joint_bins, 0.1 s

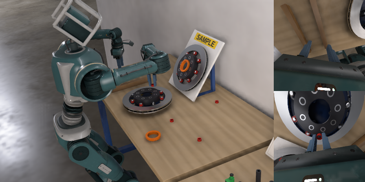R joints 96 12 -99 94 -84 83 37, 421 16 97, 0 -1 -100, -70 71 0, 18. L joints 90 72 -80 133 -84 97 -151, 328 268 148, 1 0 -100, -52 -85 0, 52. Torso joints 379. Base. Camera -235 -1625 968, 29 84 -45, 92 -38 -13

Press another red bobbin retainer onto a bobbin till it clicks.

126 124 127 123 127 127 128 20 128 128 128 128 128 128 128 120 128 128 128 128
